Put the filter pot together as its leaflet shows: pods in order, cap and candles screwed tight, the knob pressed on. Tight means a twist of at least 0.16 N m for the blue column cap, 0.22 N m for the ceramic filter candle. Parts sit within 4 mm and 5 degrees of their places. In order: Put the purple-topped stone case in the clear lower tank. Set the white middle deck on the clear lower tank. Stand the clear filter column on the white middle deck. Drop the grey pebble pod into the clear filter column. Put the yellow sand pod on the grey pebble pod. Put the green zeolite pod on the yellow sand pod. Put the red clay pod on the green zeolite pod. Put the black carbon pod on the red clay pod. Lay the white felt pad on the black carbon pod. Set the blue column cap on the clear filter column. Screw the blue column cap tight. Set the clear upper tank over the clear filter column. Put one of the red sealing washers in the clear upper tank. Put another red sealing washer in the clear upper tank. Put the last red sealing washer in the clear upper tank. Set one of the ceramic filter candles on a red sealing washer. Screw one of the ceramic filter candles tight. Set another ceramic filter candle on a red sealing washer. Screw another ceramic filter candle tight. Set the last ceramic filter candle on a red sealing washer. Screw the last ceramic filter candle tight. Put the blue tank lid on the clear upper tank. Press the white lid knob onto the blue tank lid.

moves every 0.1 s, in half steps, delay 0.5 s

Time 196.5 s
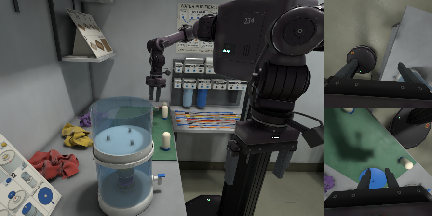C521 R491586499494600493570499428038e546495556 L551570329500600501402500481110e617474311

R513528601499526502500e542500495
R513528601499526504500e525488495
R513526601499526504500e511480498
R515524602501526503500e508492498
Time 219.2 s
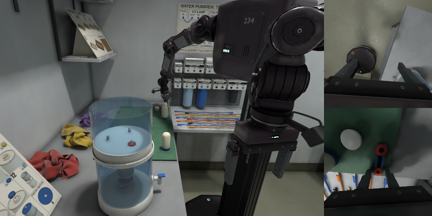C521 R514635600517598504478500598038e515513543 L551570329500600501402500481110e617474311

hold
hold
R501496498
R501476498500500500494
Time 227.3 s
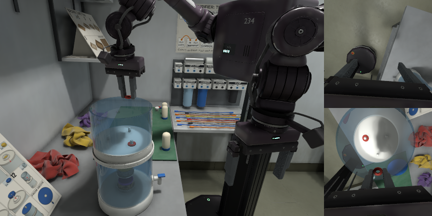C521 R473548394505598517404500528024e495453451 L551570329500600501402500481110e618474311

R502520501
R502542501
R499564502
R500576500
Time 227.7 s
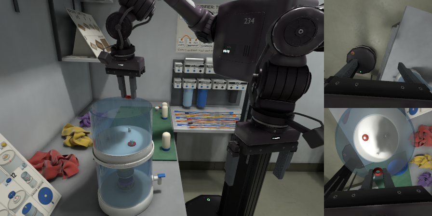C521 R473548395505598517404500528024e495453451 L551570329500600501402500481110e618474311

R502578501
R502570501
R501554503e487548491
R502538504
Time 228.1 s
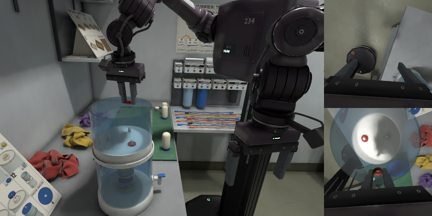C521 R473556394505598517404500528024e493458449 L551570329500600501402500481110e618474311

R502518504
R499504504
hold
hold
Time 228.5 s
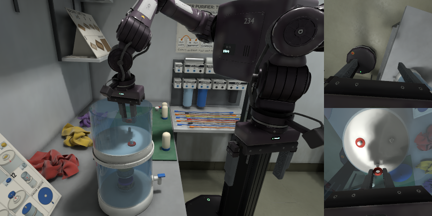C521 R473572394505598517404500528024e490468447 L551570329500600501402500481110e618474311

R502500504
R502502504
R501506503
R501508503
hold
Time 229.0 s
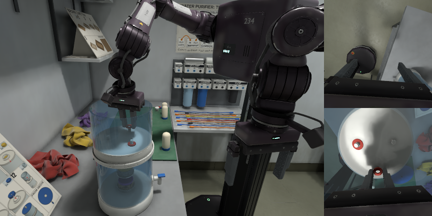C521 R473574394505598517404500528024e489470447 L551570329500600501402500481110e618474311

hold
hold
R502508504
R502518504500500500514
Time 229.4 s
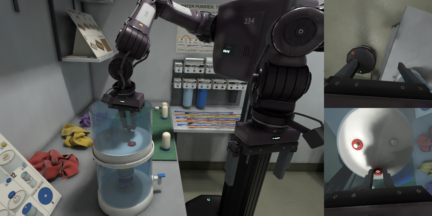C521 R473576394505598517404500528024e489471446 L551570329500600501402500481110e618474311

R501514503500500500509
hold
R502498504
hold
hold
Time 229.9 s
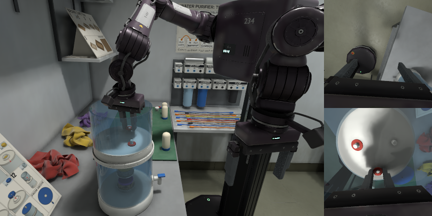C521 R473577394505598517404500528024e489472446 L551570329500600501402500481110e618474311

hold
hold
R501474503
R501446503
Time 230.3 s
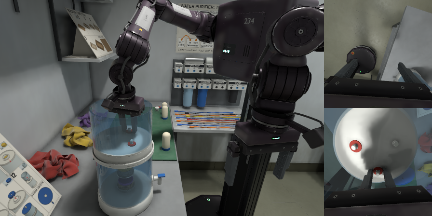C521 R473579394505598517404500528033e489473446 L551570329500600501402500481110e618474311

R502422504
R501408506
R502402504
R502408504
R502428508500500500500
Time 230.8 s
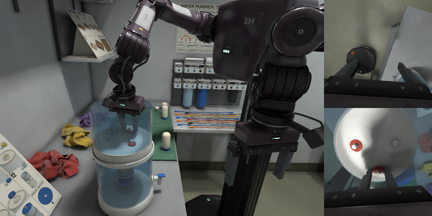C521 R473575394505598517404500528033e489469447 L551570329500600501402500481110e618474311

R502450518e514464512
R505474542e507464529
R511490566
R515510588500504500500
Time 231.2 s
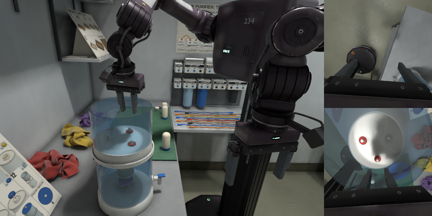C521 R473555394505598517404500528033e492458451 L551570329500600501402500481110e618474311

R515524599498508499500
R515532602497512501500
R516536601497514501504
R517540599497514501500
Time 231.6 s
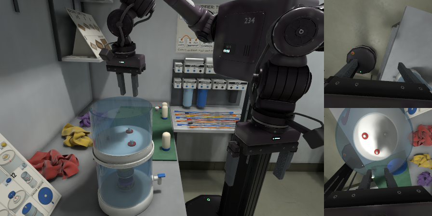C521 R474546400505598517404500528033e493450459 L551570329500600501402500481110e618474311

R516542598499514502500
R515544599499516502500
R513544598497518501500
R513544598497518501500e509552598
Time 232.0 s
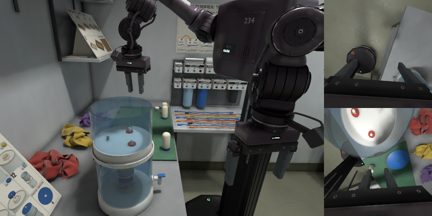C521 R477551421505599515406500535033e488452481 L551570329500600501402500481110e618474311

R514544597499518502500e515564599
R514546597499520502500
R514544597497520501500e542574601
R515544595496522502500e559592605
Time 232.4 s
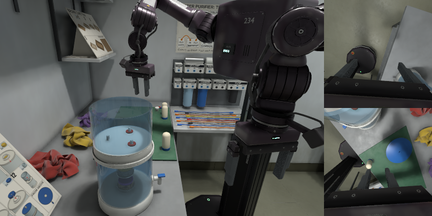C521 R481561442506599512411500545037e488459503 L551570329500600501402500481110e618474311

R515544595498522503500e572594597
R514542597498522503500
R515540599498524503500
R513538598498524503500e599540557
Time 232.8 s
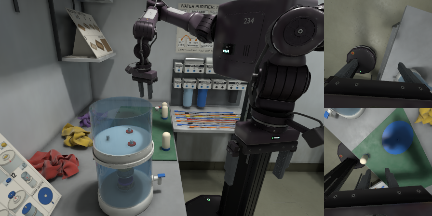C521 R483571464507599509419500558037e494475526 L551570329500600501402500481110e618474311

R513538598498522503500e592508543
R513538601499522504500e584486533
R513536598499524504500e575480525
R512534600499524504500e570480518
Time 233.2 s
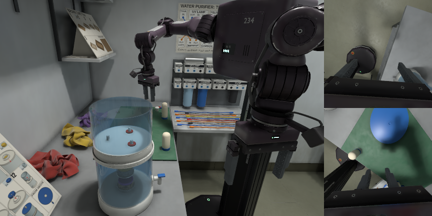C521 R486581485507600505430501571037e515494546 L551570329500600501402500481110e618474311

R512532600499524504500e566488513
R512532600497524505500e564494509
R513532598497524505500e556496507
R513530601499524504500e542498502
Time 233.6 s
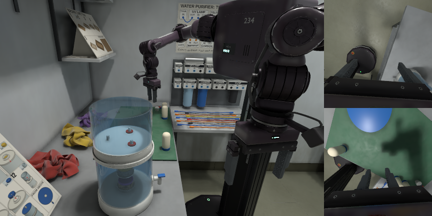C521 R489590507505600503443501582037e535493554 L551570329500600501402500481110e617474311

R512528600499522504500e532502500 Le498500499
R513528601499522504500e524504500
R513528601499522504500e514506500
R513528601499520504500e508508498
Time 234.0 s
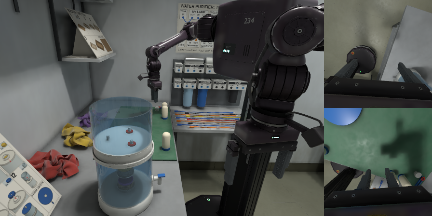C521 R491597530502600500460501592037e549491556 L551570329500600501402500481110e617474311

R512526603499520504500e500514500
R512528603501518503500
R513530601502516504500
R512530600502516504500e474526499
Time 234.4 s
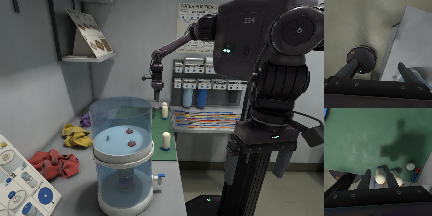C521 R494604552499600499476501597037e555492557 L551570329500600501402500481110e617474311

R511532594501514503500e469540496
R508530571501508503500
R508524549
R506520541e482544490
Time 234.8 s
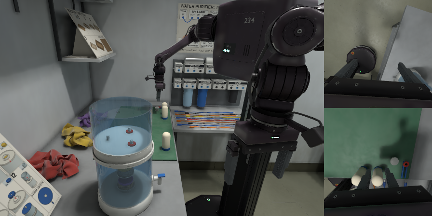C521 R496611575497600499491501600037e553494556 L551570329500600501402500481110e617474311

R503520538e492574480
R506528526e485582475
R508534513e478568473
R505522503e482538483
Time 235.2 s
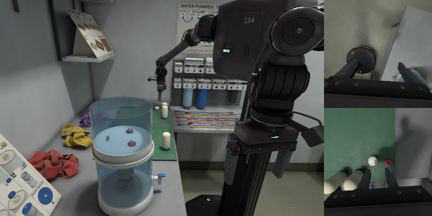C521 R498618593495600499499501600037e546501555 L551570330500600501402500481110e617474311

Re495512494
hold
hold
hold
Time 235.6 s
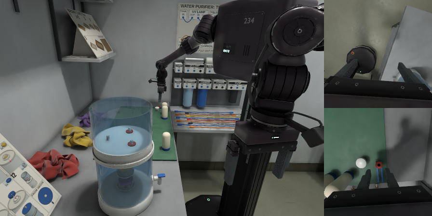C521 R499624600495600500499500600037e542517551 L551570329500600501402500481110e617474311

hold
R501498498
R501498496
hold
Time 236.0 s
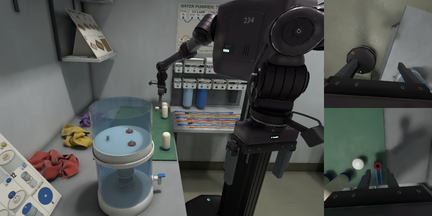C521 R499626601495600500499500600037e542519550 L551570329500600501402500481110e617474311

hold
hold
R503496499 L503502499
Re508504506 L503510499e497510501
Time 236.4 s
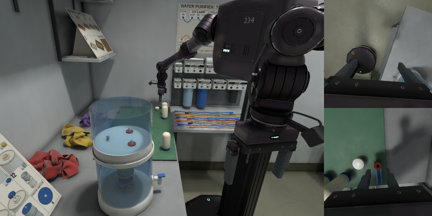C521 R499626600495600500499500600037e542519550 L551570329500600501402500481110e617474311

Re514508507 L503520499e497522501
Re518512510 L503524499e500528500
Re516512508 L504526498e500528500
R503498499e513512506 L503524499e497524501
R503500499e505508503 L503514499e498514503
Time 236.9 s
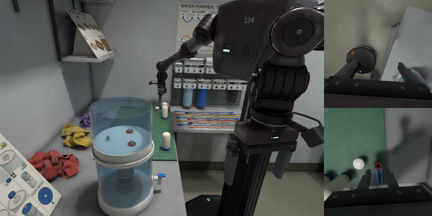C521 R499625600495600500499500600037e543519550 L551571329500600501402500481110e617475311

Le497506501
R500498500 L503500499
hold
hold
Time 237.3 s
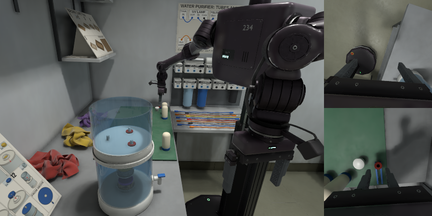C521 R499625600495600500499500600037e547521552 L551577329500600501402500481110e617481311

hold
R503520499
R503542499e473532486
R502544501e469538481
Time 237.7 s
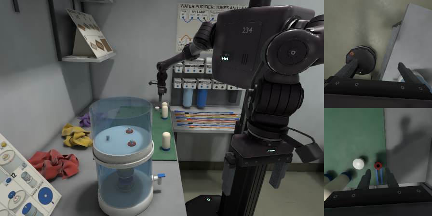C521 R499626600495600500499500600037e547522552 L551578329500600501402500481110e617482311

R502536501e469534481
R503520499
hold
hold
R503498499500500500494
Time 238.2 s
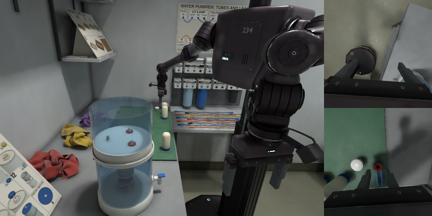C521 R499632600495600500499500600037e542527550 L551578329500600501402500481110e617482311

hold
hold
hold
R503498499500500500494
